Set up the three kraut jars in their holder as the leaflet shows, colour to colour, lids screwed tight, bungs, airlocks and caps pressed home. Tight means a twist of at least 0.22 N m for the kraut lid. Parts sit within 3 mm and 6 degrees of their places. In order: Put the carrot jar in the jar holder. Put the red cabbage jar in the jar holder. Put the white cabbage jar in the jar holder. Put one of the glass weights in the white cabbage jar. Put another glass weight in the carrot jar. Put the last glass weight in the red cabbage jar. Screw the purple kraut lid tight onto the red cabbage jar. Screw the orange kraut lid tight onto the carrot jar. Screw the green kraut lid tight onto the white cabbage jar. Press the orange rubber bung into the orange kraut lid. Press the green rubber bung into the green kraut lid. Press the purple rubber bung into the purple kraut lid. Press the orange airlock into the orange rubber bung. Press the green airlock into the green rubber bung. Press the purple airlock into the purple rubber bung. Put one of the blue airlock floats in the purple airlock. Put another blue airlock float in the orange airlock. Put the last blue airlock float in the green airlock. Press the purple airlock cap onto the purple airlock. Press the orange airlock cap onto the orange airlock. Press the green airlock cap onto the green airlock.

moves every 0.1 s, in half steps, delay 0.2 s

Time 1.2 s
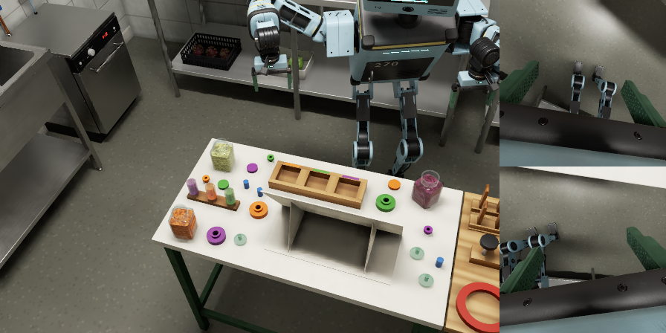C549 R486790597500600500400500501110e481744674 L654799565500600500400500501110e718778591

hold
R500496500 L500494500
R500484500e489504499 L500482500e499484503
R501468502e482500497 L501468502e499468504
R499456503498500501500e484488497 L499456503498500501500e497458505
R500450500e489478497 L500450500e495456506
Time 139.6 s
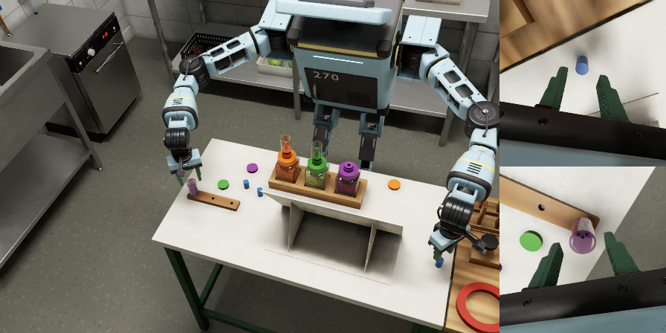C549 R408834527500600500404500473055e417769603 L609838443501600500415500448040e641767511

R500532500500500500470
R500516500
R500504500
hold
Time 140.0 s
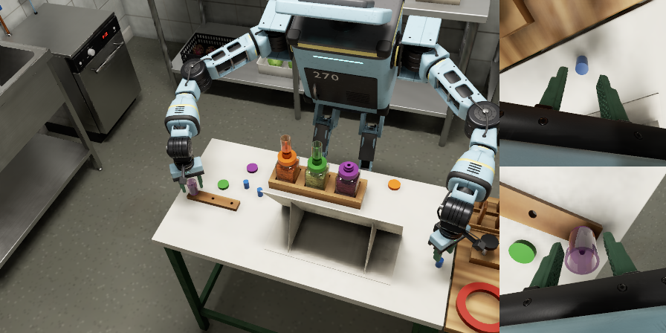C549 R407843527500600500404500474046e418773602 L609838443501600500415500448040e641767511

R500498500
R500482500
R506464500
R534450500
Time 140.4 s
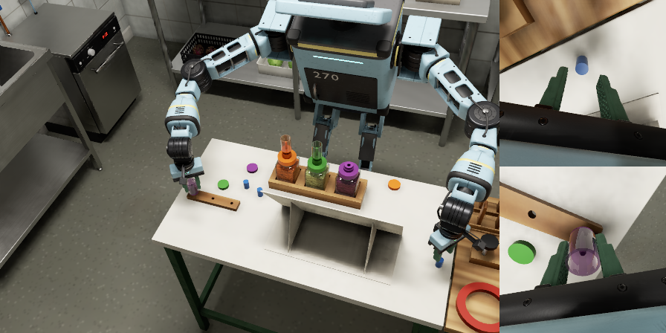C549 R407842527500600500404500473035e418773602 L609838443501600500415500448040e641767511

R570442497
R595436496
R610434492e501474487
R617434494e507472474
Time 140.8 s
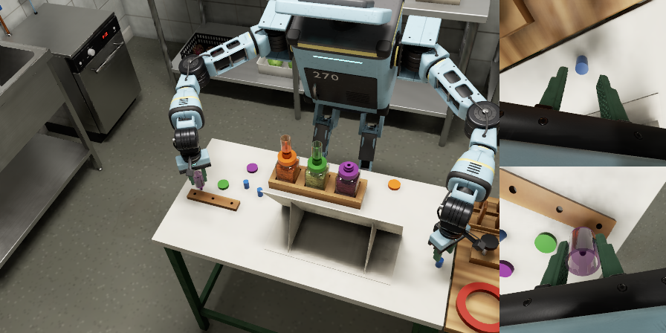C549 R418831527500600500404499473035e417769604 L609838443501600500415500448040e641767511

R617436494
R619436493
R620436495
R618436495e529474446
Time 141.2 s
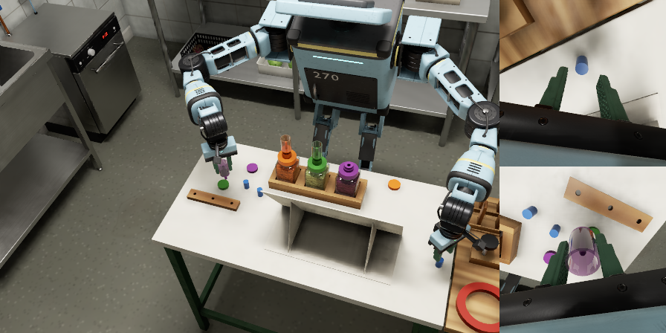C549 R443816525500600500404499474035e418764599 L609838443501600500415500448040e641767511

R620438495e535470441
R619438493e544470436
R619438493e552468433
R619442493e560468432
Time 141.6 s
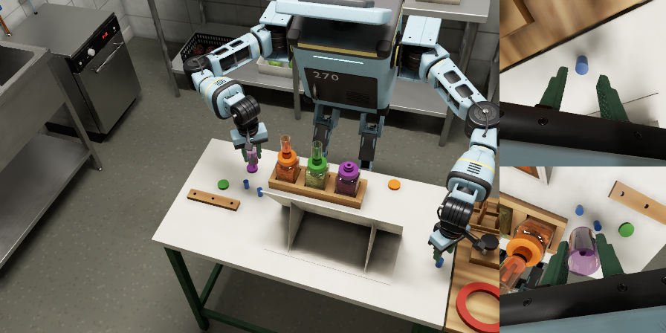C549 R470802524500600500404500474035e424759588 L609838443501600500415500448040e641767511

R619442493e567466434
R621444492e575446439
R626450493e582438445
R626454493e590450449
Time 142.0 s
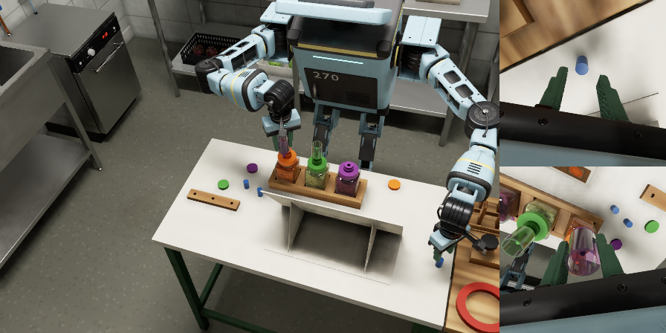C549 R497789522500600500404500473035e437751573 L609838443501600500415501448040e641767511

R626464493
R628482492
R623504491
R604536492
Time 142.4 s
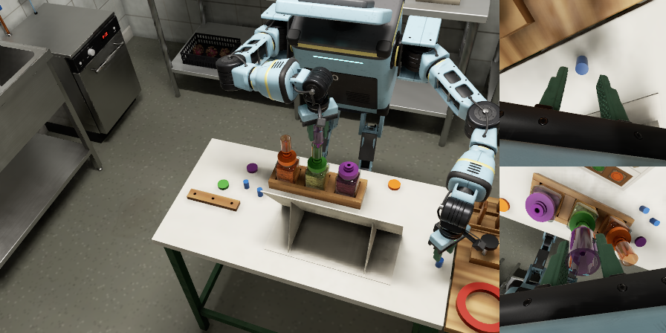C549 R525780520500600500404500474035e457740561 L609838443501600500415500448040e641767511

R578564496e560524479
R544574498
R516566498
R504540500
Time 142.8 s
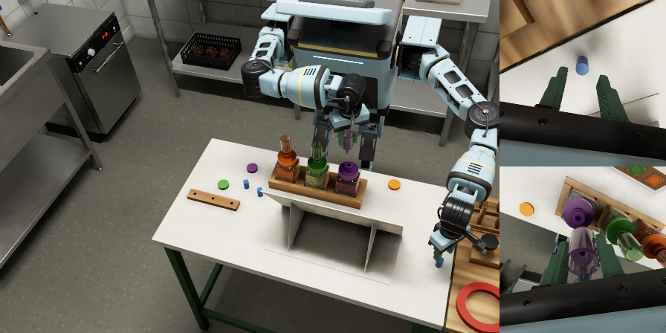C549 R546789519499600500404500473035e476743554 L609838443501600500415500448040e641767511

R500512500
hold
hold
hold
hold
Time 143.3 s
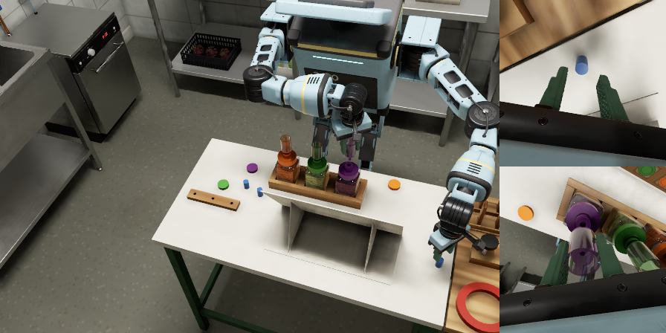C549 R547796519500600500404500473035e478747553 L609838443501600500415500448040e641767511

hold
R498498501
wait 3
R498520501500500500508
R499538503
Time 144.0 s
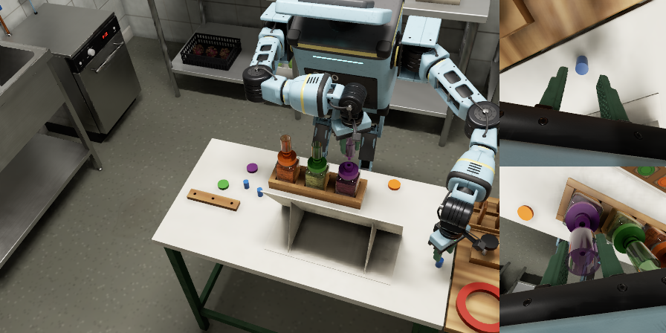C549 R546796519500600500404500473035e477747553 L609838443501600500415500448040e641767511

R499538503
R500528500
R500522500500500500508
R501522502
